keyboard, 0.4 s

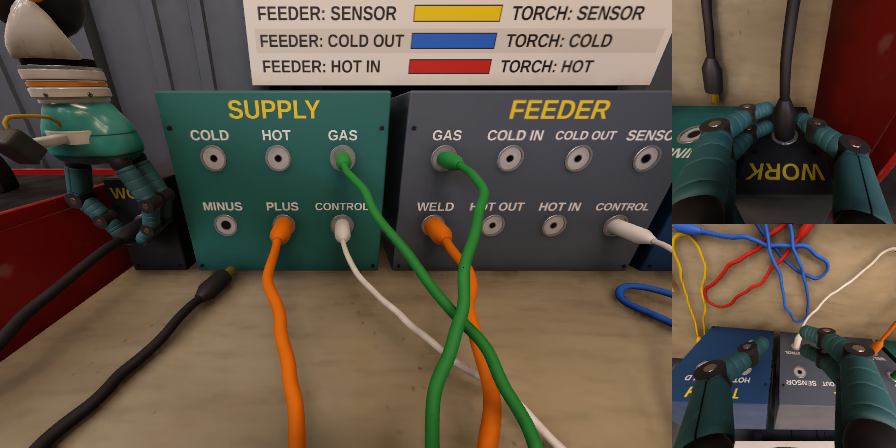R 440 -27 170, -4 98 21, -99 -1 -16, 34, tips 0 -26 146, 12 25 147, -12 25 146. L -261 130 296, 0 100 10, -100 0 4, 23, tips 0 21 145, 12 -19 147, -12 -19 146. Base. Head 0 23. Camera 211, 0 39 92, 100 0 0

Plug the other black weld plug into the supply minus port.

L> d12 r34 s40 i1 e1 z14 thumb 0 7 0 index 0 -6 0 middle 0 -6 0
